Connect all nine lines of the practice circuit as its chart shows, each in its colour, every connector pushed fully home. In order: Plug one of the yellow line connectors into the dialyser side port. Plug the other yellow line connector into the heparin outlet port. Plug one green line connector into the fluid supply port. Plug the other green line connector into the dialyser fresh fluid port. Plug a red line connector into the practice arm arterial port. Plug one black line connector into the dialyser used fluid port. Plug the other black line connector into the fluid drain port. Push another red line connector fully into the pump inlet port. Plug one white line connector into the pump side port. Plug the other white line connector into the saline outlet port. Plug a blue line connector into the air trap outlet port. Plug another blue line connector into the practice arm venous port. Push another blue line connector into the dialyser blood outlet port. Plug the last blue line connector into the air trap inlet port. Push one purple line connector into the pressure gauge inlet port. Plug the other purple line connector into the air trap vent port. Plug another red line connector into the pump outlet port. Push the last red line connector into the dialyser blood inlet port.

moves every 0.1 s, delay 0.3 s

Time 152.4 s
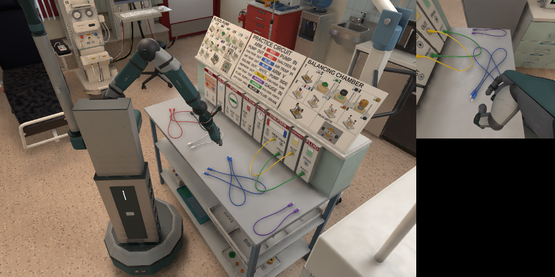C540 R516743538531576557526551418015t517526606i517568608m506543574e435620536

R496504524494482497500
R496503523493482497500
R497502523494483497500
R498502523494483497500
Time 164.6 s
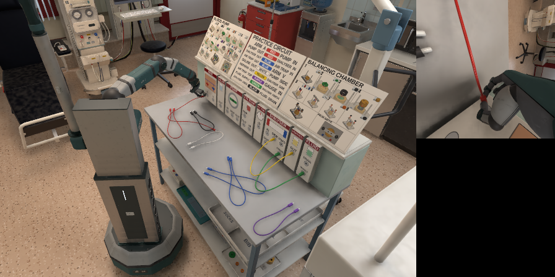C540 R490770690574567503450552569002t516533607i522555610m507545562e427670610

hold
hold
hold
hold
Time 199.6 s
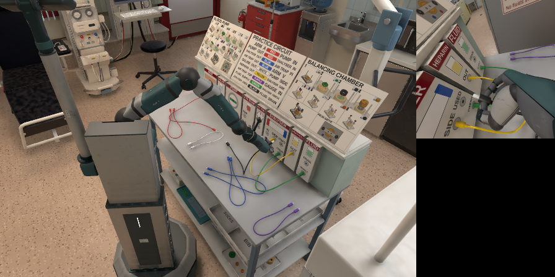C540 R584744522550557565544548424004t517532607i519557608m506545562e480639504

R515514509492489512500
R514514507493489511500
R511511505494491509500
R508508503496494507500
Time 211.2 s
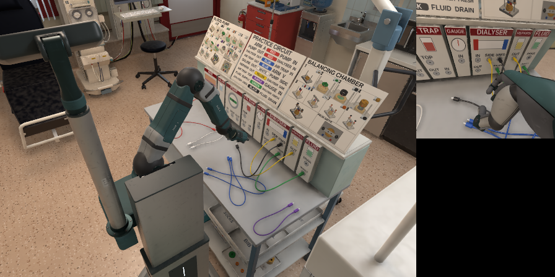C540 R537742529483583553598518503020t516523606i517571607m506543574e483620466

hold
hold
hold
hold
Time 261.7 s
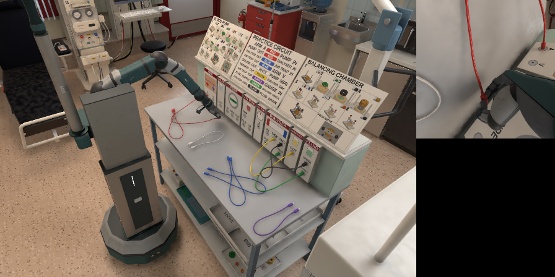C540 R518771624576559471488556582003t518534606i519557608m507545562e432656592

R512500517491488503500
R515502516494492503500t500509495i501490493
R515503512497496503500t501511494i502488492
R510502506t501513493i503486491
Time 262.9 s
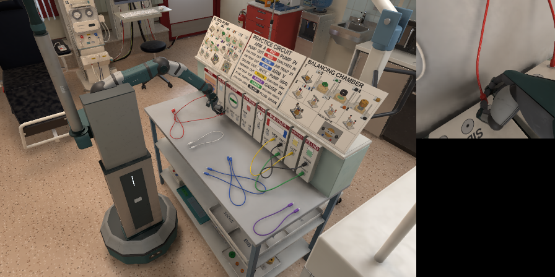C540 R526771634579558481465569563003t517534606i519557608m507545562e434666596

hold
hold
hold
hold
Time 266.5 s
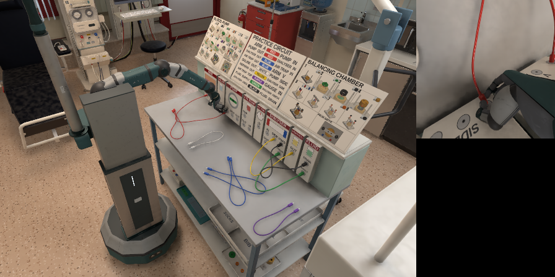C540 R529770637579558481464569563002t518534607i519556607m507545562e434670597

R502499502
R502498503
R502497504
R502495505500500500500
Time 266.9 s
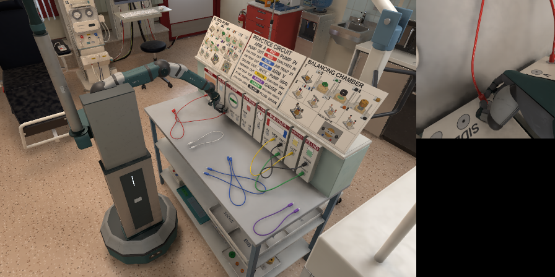C540 R529770637579558481465569563002t519534607i520556607m507545562e434670597

R503495505
R505496504
R507496504
R509496505
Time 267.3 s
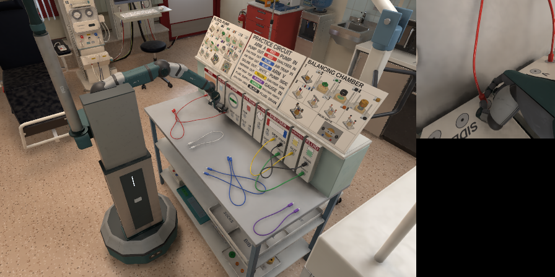C540 R529769638579558481464569563002t519534607i520557608m507545562e434671597

R510496505
R510496504
Rt500518488i502482488
hold
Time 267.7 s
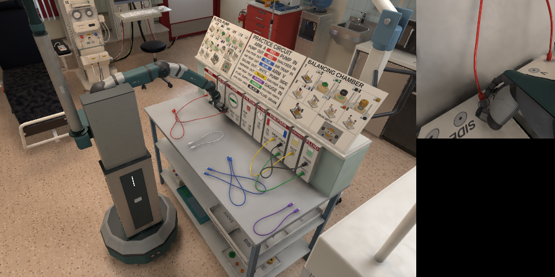C540 R530769639579559481464569563002t520534606i520557608m507545562e434673597

R501501500500500500500
hold
hold
hold
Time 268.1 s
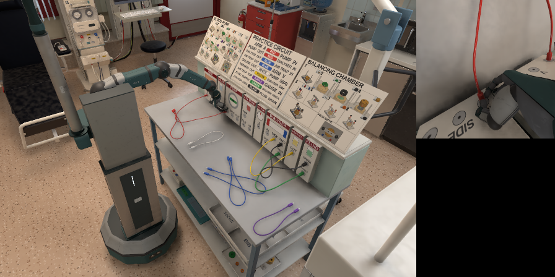C540 R530769639579558482464569563002t520534606i520557608m507545562e434672597

hold
hold
R504500499
R506500499
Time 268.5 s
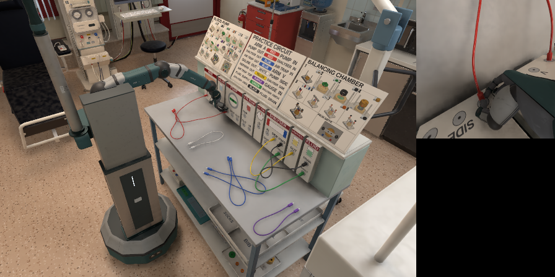C540 R530769639579559481464569563002t520534606i520557608m507545562e434672597

R506501500
R506503501
R505503503
R504501504
R504499505
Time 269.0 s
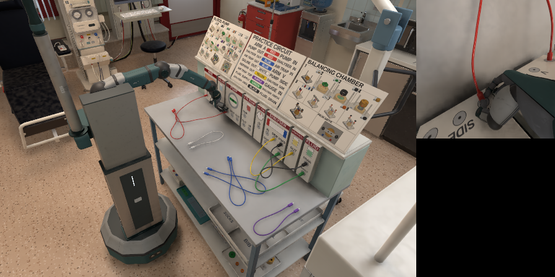C540 R530769639579559481463569563002t520534606i520557608m507545562e435674597

R503497504
R504496503
hold
R504498502
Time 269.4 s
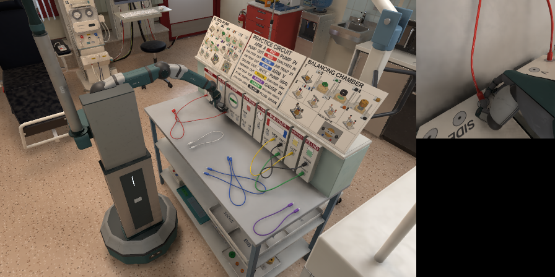C540 R530769639578559481463569563002t520534606i520557608m507545562e435673597

R504499503
R504500503
R505500502
hold
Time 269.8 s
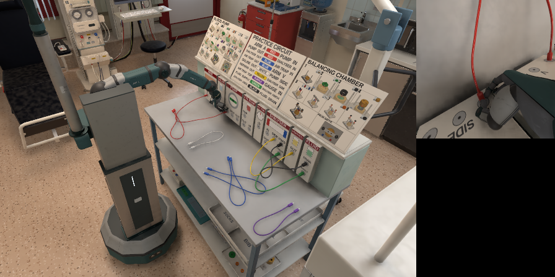C540 R530769639579559481463569563002t520534606i520557608m507545562e435673597

hold
R505500501
R506500500
R506499500
R506499500
hold
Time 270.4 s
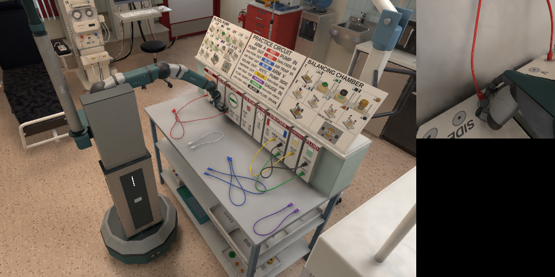C540 R530769639579559481463569562002t520535606i520557608m507545562e435673597

R506499500
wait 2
R507499499
R508499497
hold
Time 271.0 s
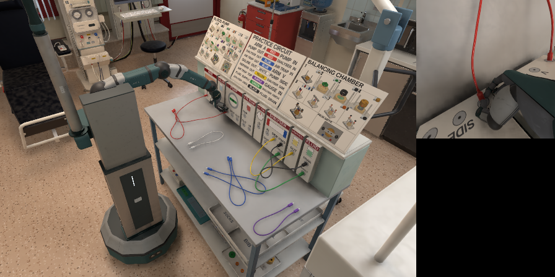C540 R530769639579559481463569562002t520535606i520557608m507545562e435673597

R508499497
hold
hold
R509498496
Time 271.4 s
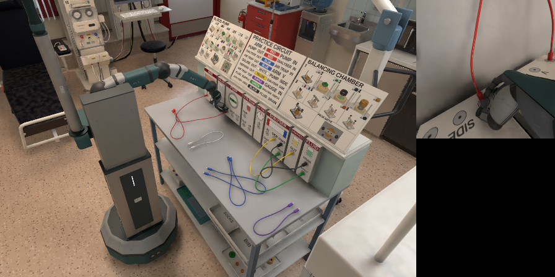C540 R530769639579559481463569562002t519535606i520557608m507545562e435673597

R510497495500501500500
R510499495
R509501497
R507502499501501499500
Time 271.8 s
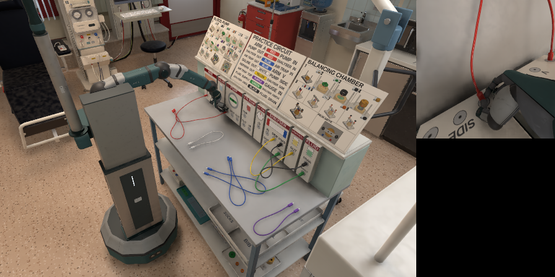C540 R531769638578559481463569562001t519536605i520559608m507545562e435674597

R506502501
R505500502
R505497502
R507496501
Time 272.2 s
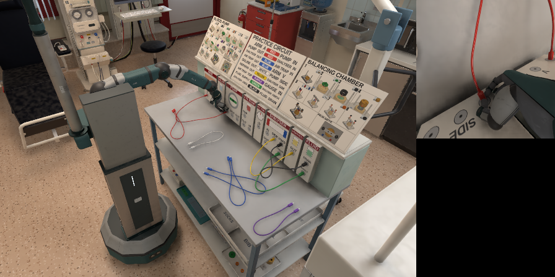C540 R531769638579559481463569562001t519536605i520559608m507545562e435674597

R507495500
R507497499
R507499499
hold
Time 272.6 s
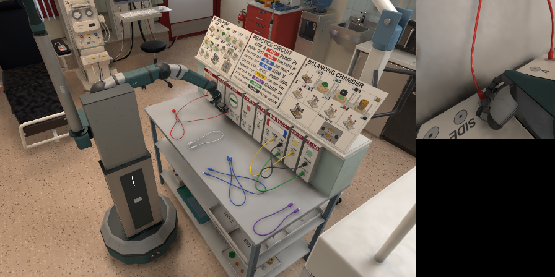C540 R531769638578559481463569562001t519536605i520559608m507545562e435674597

R507499499
hold
R507499499
hold
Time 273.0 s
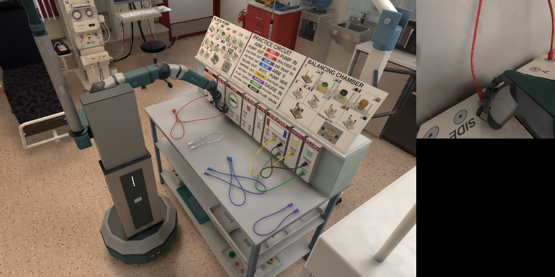C540 R531769638578559481463569562001t519536605i520559608m507545562e435674597

hold
R508499499
R508498498
hold
Rt501516491i503480487
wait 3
R504498497
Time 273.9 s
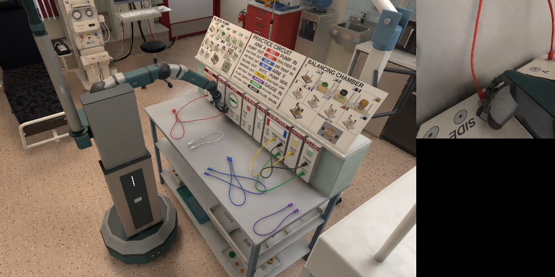C540 R531769638578559481463569562001t519536605i519560608m507545562e435674597

R500498495500501500500
R495499491
R490500488
R487501486t503513492i505478484
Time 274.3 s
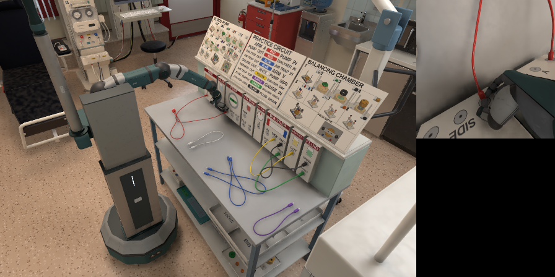C540 R531769638579559481463569562000t518537605i518560609m507545562e435673597

R489501487
R496500491t503508497i504483489
R500500495i503483490
Rt500497505i500502502m499499512
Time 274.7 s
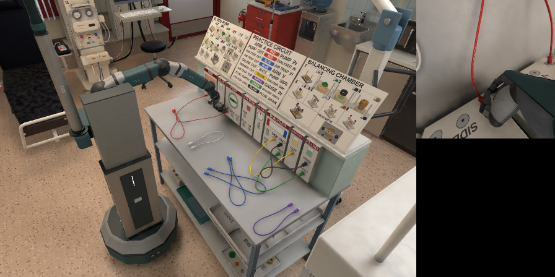C540 R526769635578559481463569562000t518545600i519555606m507545562e434667596

Rt500498505
R500500499t500499504i499502501
Rt500496503i500498499m500500503
Rt501503499i502490495m500500499
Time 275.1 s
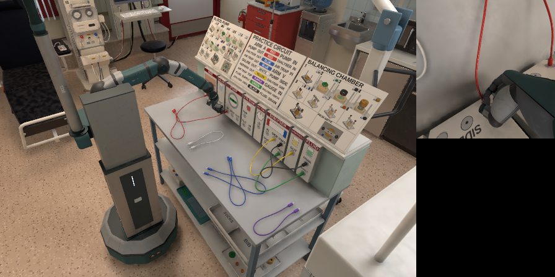C540 R526769634578559480463569562000t518544603i519556608m506543571e434666596

Rt501510494i503484490m500500497
hold
Rt502511493i502485490m500500497
Rt502512493m500500497
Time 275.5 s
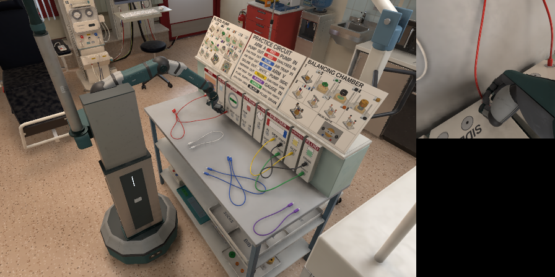C540 R525769634578559480463569562000t518544603i520555608m506544573e434666596

R500500500i503484490m500500497
Ri503486491m500500497
Rt502510494i503488493m500500497
Rt502507496i502491495
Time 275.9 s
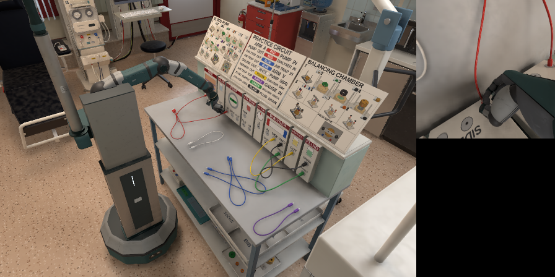C540 R525769634578559480463569562000t518544604i519554607m506544569e434665596

Rt501505498i501493497
R502499499t501502499i501496498m500500501
R503499499t500494501i500504499m500500504
R504499498t499486501i498513500
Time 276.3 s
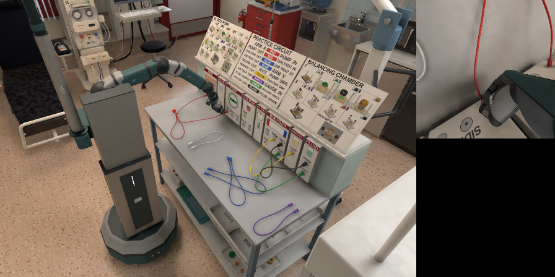C540 R525769634578559480463569562000t518544605i519553607m506544566e434665596

Rt499484503i498514501
R502500500t499486503i498512501m500500502
R502501501i499507501m500500502
R504502502500499499500t500497500i499506501m500500504
R505503503499498499500i500501500
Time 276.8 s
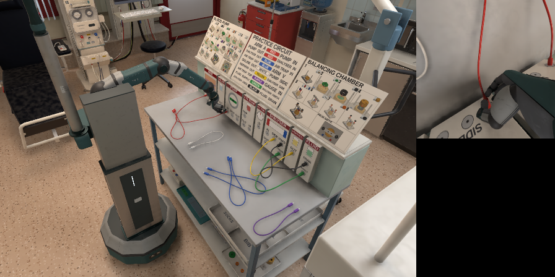C540 R526769634578559480463569562009t517530606i518565607m506544570e434666596

R505503503499498500500i500499500
R505503503499498500500i500498500m500500501
R505503502
R504503502499499500500i500499500
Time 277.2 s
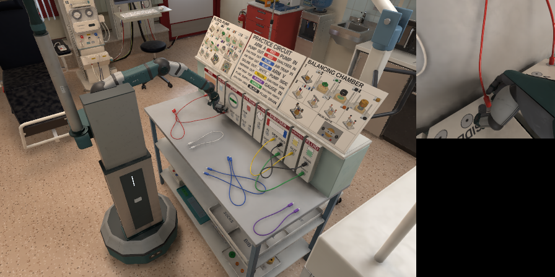C540 R528770635579559481462570561017t517526607i517570608m506544574e434669596

hold
hold
hold
R498500500t501504500i501495500
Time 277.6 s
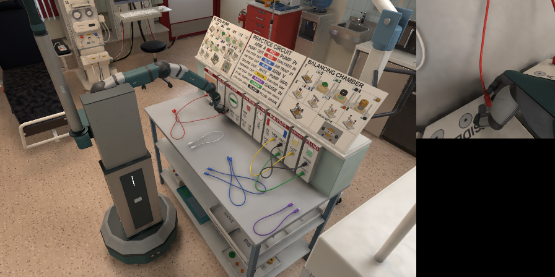C540 R530771636579558482461570560016t517525607i517569608m506544574e435672596

R497501500500500500500
Ri501495500
Rt500503500i500495500
Ri500495500
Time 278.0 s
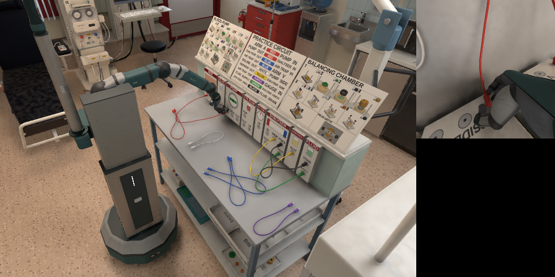C540 R529771636579558482461570560012t517528607i518565608m506544574e435672596

Rt500502500i500495500
Rt500503500i501495500
Rt500503500i501495500
Rt500503500i501494500
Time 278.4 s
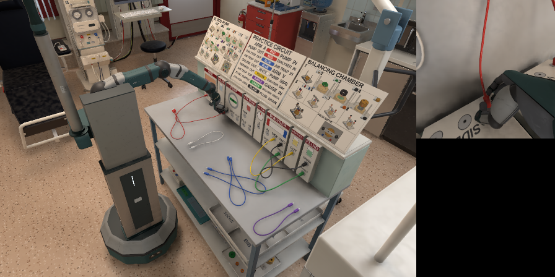C540 R529771636579558482461570560006t518531607i518560608m506544574e435672596

Rt501503497i501496497
Rt501510493i502490492m500500497
R500499499t502517489i503484488
Rt502517490i503484489m500500497
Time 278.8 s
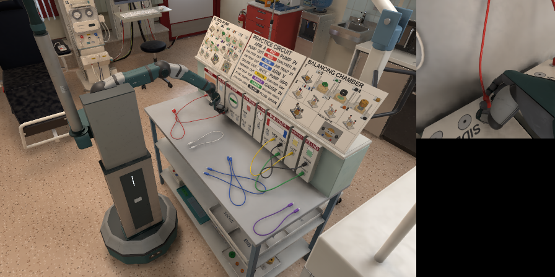C540 R529771636579558482461570560002t518533606i519556608m506544574e435672596

R498499499t502518491i503483490m500500497
Rm500500497
Ri503483489m500500497
Rm500500497
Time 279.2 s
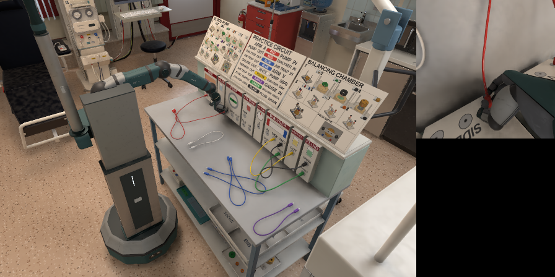C540 R529771635579558482461570560000t517536605i519554607m506544570e435672596

hold
Rt504517490m500500497
hold
R500499501m500500497
R502498501
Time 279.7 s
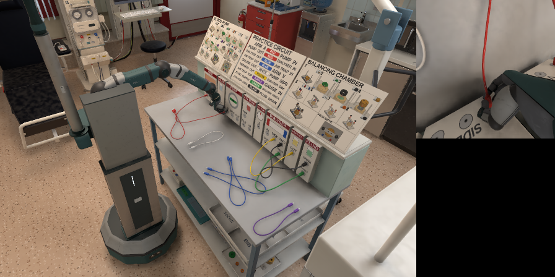C540 R529771635579558482461570560000t517536605i519554608m506544566e435671596

R503498502
R504497502t503517491m500501499
R505497503
R506497504
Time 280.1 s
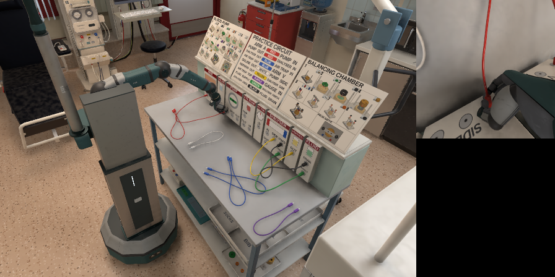C540 R530771636579559482461570559000t518537604i519554607m506544563e435673596

R507497505
R508497505
R507497505t502515493i503483488
Rt501515492i503483488
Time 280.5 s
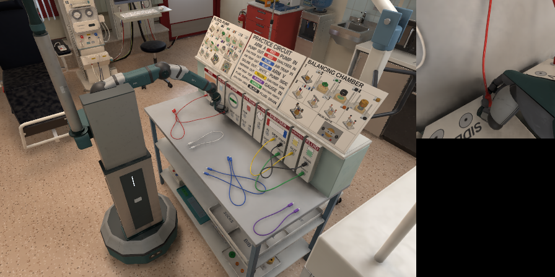C540 R530771636579559482461570559000t519537604i520554607m506545563e435674596

Rt501515491
Rt501516491i503485489
hold
R500496503t500510495i502492493m500500502
